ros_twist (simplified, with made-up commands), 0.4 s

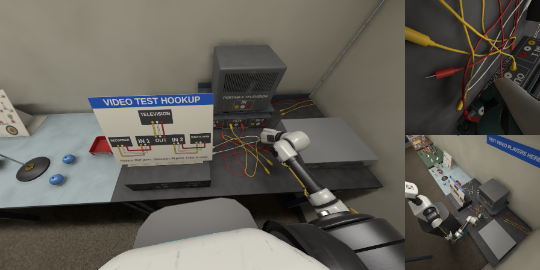R 463 -453 62, 60 -59 -53, 40 80 -44, 0, tips 16 36 124, 16 57 126, 6 45 62, -10 43 56, -22 42 51. Base. Head -9 52. Camera 76 -17 661, 59 -9 -80, -15 -99 0

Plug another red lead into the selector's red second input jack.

twist: {linear: {x: 0.079, y: -0.012, z: -0.025}, angular: {x: -0.18, y: 0.11, z: 0.53}}
gripper: {position: 0.000}
thumb: {thumb_x: 0.000, thumb_y: 0.002, thumb_z: 0.000}
index: {index_x: -0.001, index_y: 0.000, index_z: 0.000}
middle: {middle_x: 0.000, middle_y: 0.000, middle_z: 0.000}
ring: {ring_x: 0.000, ring_y: 0.000, ring_z: 0.000}
little: {little_x: 0.000, little_y: 0.000, little_z: 0.000}
cmd_vel: {linear: {x: 0.000, y: 0.000}, angular: {z: 0.000}}
head: {pan: 0.00, tilt: 0.00}
